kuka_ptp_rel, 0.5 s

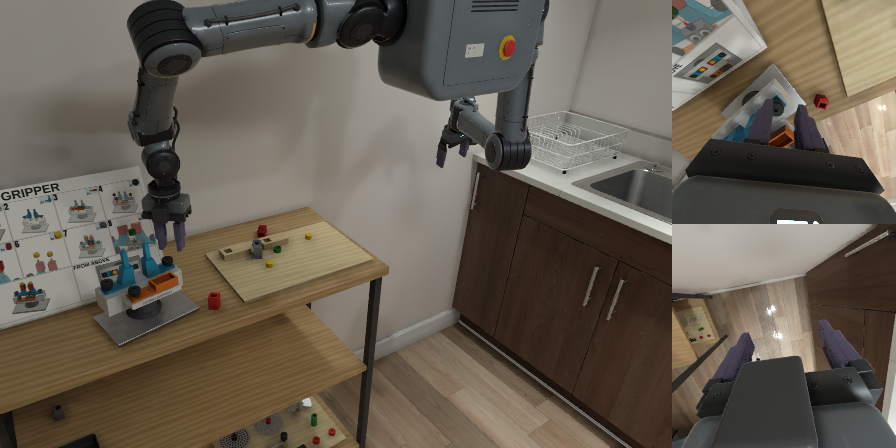R joints -14 -4 24 113 19 -80 -43, 350 -446 164, 24 -20 -95, -3 -98 20, 94. L joints 32 87 -76 96 -45 -7 -123, 277 554 154, 1 -1 -100, -64 -77 0, 32. Torso joints 775. Base. Camera -788 855 775, 72 -52 -47, -57 -82 4

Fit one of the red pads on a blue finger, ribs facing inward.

L: PTP_REL {A1 -2.04, A2 -1.48, A3 0.71, A4 9.26, A5 12.53, A6 -2.80, A7 5.38}
L: GRIP(44.0)
